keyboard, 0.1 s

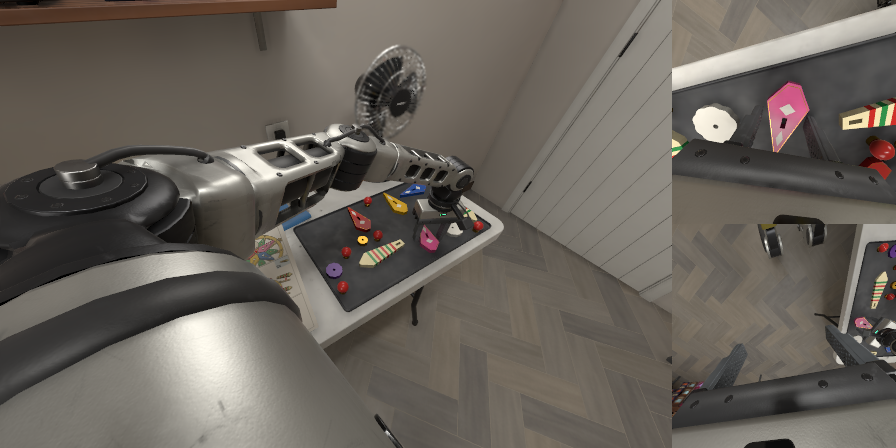R 338 129 56, 0 100 0, -66 0 75, 110. L 259 510 447, 0 100 0, -100 0 -8, 57. Base. Head 49 46. Camera 1268, 0 72 70, 100 0 0

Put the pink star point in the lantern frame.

L> a1 r1 x40
